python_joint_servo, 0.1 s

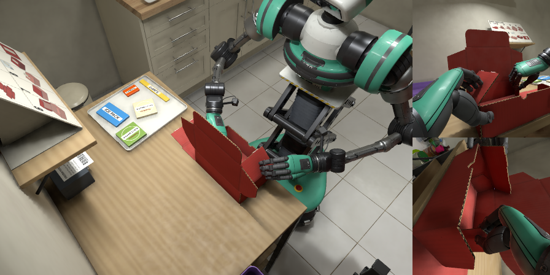R joints 27 36 -29 116 45 -54 -42, 532 -89 872, 56 -1 -83, 28 95 17, 0, tips 15 40 123, 20 52 125, 4 51 125, -12 52 120, -28 49 109. L joints -12 32 -4 126 86 -20 -24, 451 108 908, 41 -74 -53, -75 6 -66, 64, tips 16 -9 124, 21 -88 125, 4 -87 125, -13 -86 122, -28 -87 109. Torso joints 233. Base. Camera 965 363 1785, -41 -44 -80, -71 70 -3
right.servo_j([0.477, 0.622, -0.510, 2.019, 0.783, -0.951, -0.730])
right.gripper.move(0.000)
right.move_thumb(0.015, 0.040, 0.123)
right.move_index(0.020, 0.052, 0.125)
right.move_middle(0.004, 0.051, 0.125)
right.move_ring(-0.012, 0.052, 0.120)
right.move_little(-0.028, 0.049, 0.109)
left.servo_j([-0.216, 0.562, -0.071, 2.205, 1.503, -0.354, -0.426])
left.gripper.move(0.064)
left.move_thumb(0.016, -0.009, 0.124)
left.move_index(0.021, -0.088, 0.125)
left.move_middle(0.004, -0.087, 0.125)
left.move_ring(-0.013, -0.086, 0.122)
left.move_little(-0.028, -0.087, 0.109)
torso.move(0.233)
base.move(0.000, 0.000, 0.000)

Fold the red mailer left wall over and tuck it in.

right.servo_j([0.478, 0.617, -0.519, 1.998, 0.792, -0.948, -0.740])
right.move_thumb(0.019, 0.060, 0.115)
right.move_index(0.019, 0.028, 0.112)
right.move_middle(0.004, 0.047, 0.123)
left.servo_j([-0.208, 0.562, -0.076, 2.199, 1.497, -0.358, -0.420])
left.gripper.move(0.080)
left.move_thumb(0.015, 0.000, 0.124)
left.move_index(0.022, -0.095, 0.125)
left.move_middle(0.004, -0.095, 0.125)
left.move_ring(-0.013, -0.093, 0.122)
left.move_little(-0.027, -0.091, 0.108)
base.move(0.000, 0.000, 0.001)
